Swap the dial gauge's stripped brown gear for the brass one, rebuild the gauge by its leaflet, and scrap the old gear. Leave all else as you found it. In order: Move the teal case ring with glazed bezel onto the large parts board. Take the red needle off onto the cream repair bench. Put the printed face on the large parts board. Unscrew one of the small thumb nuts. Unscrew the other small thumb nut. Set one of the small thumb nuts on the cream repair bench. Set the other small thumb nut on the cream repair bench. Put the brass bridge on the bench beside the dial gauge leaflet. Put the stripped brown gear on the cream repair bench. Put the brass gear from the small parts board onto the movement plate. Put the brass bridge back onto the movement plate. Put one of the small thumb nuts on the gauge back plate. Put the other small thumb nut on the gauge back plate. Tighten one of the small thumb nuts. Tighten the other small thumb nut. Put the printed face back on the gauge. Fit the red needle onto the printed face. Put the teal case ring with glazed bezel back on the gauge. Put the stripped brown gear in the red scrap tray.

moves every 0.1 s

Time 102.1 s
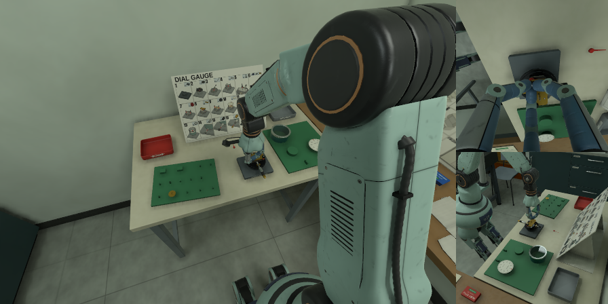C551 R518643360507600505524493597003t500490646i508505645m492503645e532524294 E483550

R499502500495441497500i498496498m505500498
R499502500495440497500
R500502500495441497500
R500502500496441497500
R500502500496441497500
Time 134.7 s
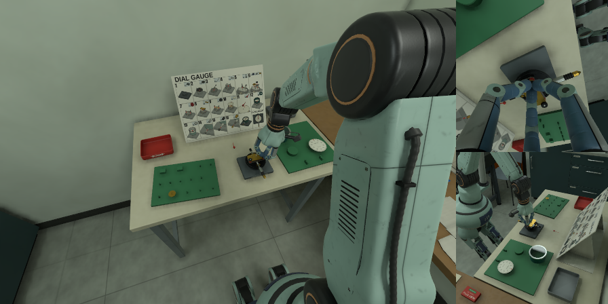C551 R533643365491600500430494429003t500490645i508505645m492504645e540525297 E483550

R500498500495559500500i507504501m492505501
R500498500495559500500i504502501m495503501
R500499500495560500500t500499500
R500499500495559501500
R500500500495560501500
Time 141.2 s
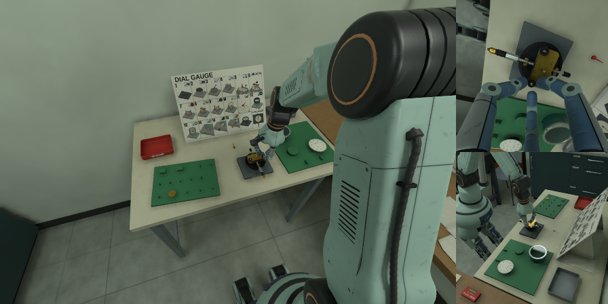C551 R533642365492600500501500600018t500483647i515509647m485508646e540525297 E483550

R500500500495559500500
R500500500495559501500
R500500500495559501500
R500501499495559500500
R500502500495559500500
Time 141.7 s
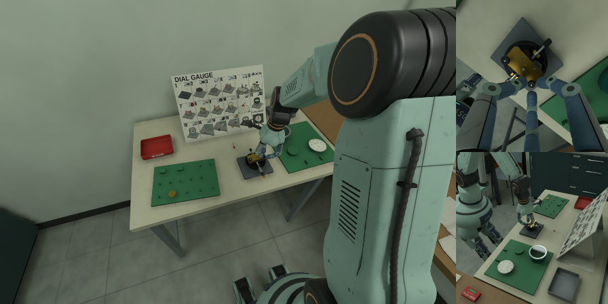C551 R533642365491600500590508543018t500483647i515509647m485508646e540525297 E483550

R500503500495559500500
R500503500495560500500
R500503500495559500500t500502500i499499500m501500500
R500502500495559500500t500506500i496497500m504498500
R500500500495559500500
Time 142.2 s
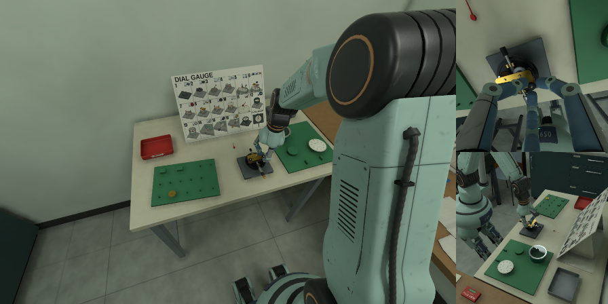C551 R533644365491600500578507438015t500485647i513508647m486508647e540525298 E483550

R500500500496544500500t500506500i496497500m504497500
R500500500498521500500t500500499i495498500m504497500
Rt500503499i497499499m502498499
Rt500506497i493497496m506496496
hold
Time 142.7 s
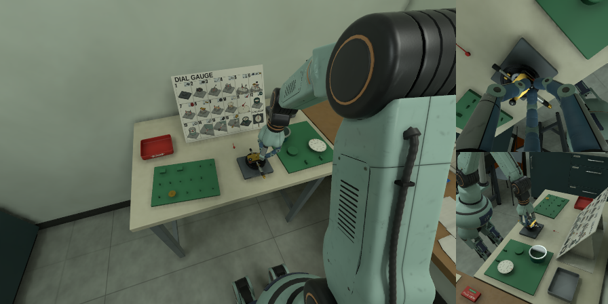C551 R533644365491600500547504412007t500489647i510505647m490506646e540525298 E483550

R500501500502485500500
R500501500504462500500
R500501500504447500500
R500501500504444500500m506498497
R500501500505442500500
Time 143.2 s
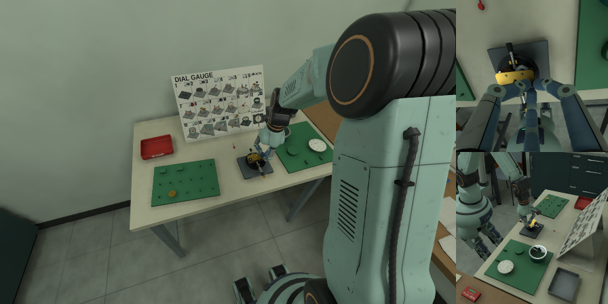C551 R533644365491600500596509472006t500489647i509505646m489505646e540525298 E483550

R500501499505442500500
R500501499505443500500
R501501500505443500500
R501501500505443500500
R501501500505444500500
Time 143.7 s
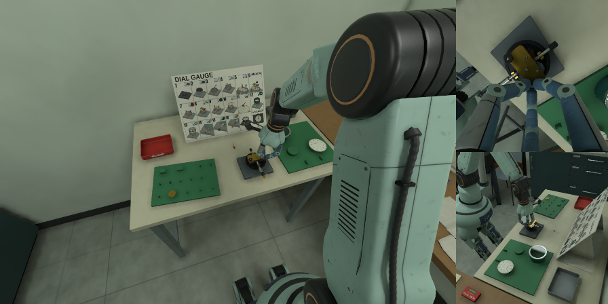C551 R533643364491600500571506570006t500489647i509505646m490506646e540525298 E483550

R500501500505442499500
R500502501505442499500
R501502501505443500500
R501502501505443500500i497498498
R500502501505443500500
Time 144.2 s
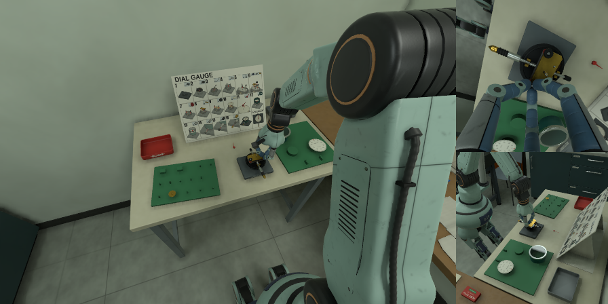C551 R533643364491600501472497596005t500490646i509505645m491506645e540525298 E483550

R500502501505442500500
R500502501505442500500
R500502501505444499500
R500502501505443499500
R500502501505443500500m503497499
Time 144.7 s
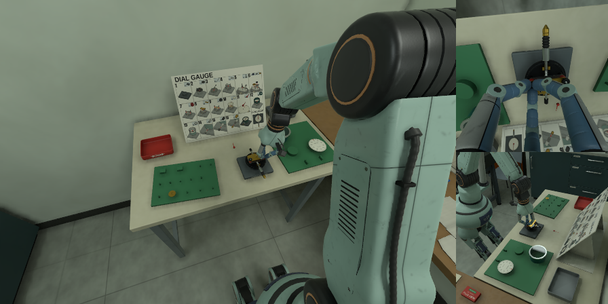C551 R533643365492600500403492521004t500490646i509504645m491506645e540525298 E483550

R500502501505443500500
R499502501505443500500
R499501500502472500500t500502499i499499499m501499499
R499500500498518500500t500499500i501500500m500501500
R499499500496548500500t500497500i502501500m498502500
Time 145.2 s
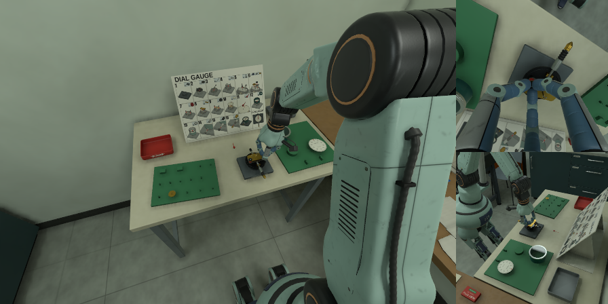C551 R533643364491600500401491487005t500489646i509504645m491506646e540525298 E483550

R500498500495558500500t500496500i504503501m496502500
R500498500495559500500
R500498500495558500500t500497500m498501500
R500499500495557500500t500497500i502501500m498501500
R500500501495557501500i502501501m498501501
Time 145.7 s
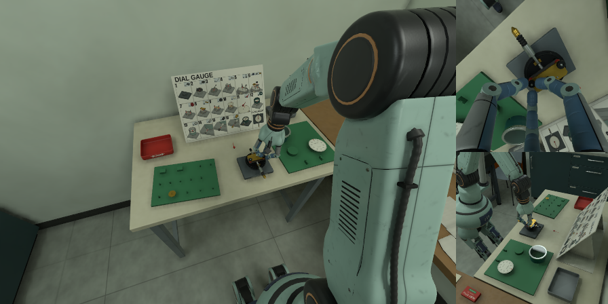C551 R533642365492600500444495583015t500484646i513507646m487508646e540525297 E483550

R500500501495557501500i502501501
R500500500495558500500i501501501
R500500500495559500500
R500500500495557500500
R500500500495557500500
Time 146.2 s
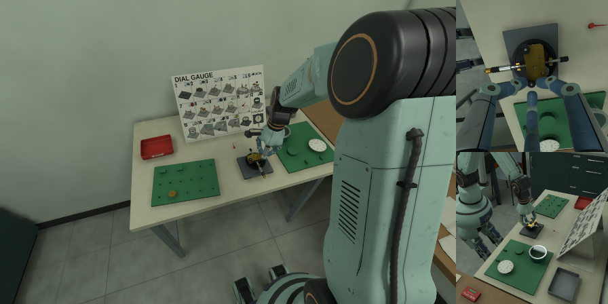C551 R533642365491600500547504588017t500483646i514508647m486509646e540525297 E483550

R500500500495558500500
R500501499495558500500
R500502499495558501500
R500502500495558501500
R500503500495557500500
